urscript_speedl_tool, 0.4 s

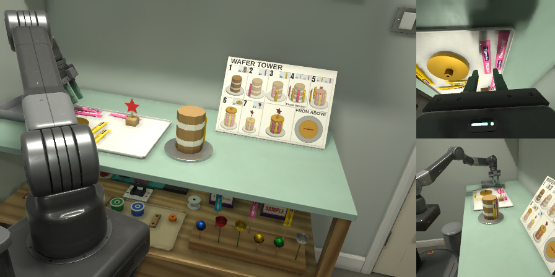R -471 486 1192, 42 91 0, 12 -6 99, 33. Base. Camera 561, 4 46 89, 100 -9 0

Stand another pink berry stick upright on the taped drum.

speedl(in_tool([0.024, 0.005, 0.017, -0.02, -0.02, -0.05]), a=5)
rq_move(178)
set_base([0.000, 0.000, 0.000])
